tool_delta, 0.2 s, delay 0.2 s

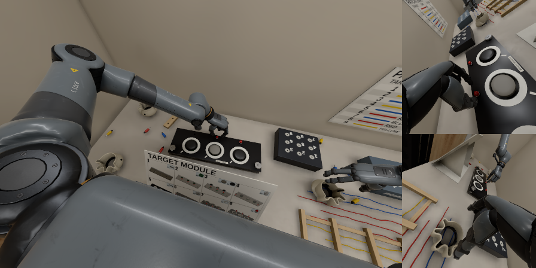R 549 533 118, 0 100 0, -93 0 37, 96, tips 17 -13 122, 29 102 125, 6 107 125, -13 40 67. L 88 584 377, -1 100 0, -100 -1 1, 18, tips 17 -22 123, 26 -70 125, 6 -44 75, -13 -41 66. Base. Head 17 57. Camera 666, 0 84 54, 100 0 0

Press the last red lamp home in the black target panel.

Rt500500500i501504498m500500500r500500500 L483523491500500499499t500500500i500500500m500500500r500500499 B500500500
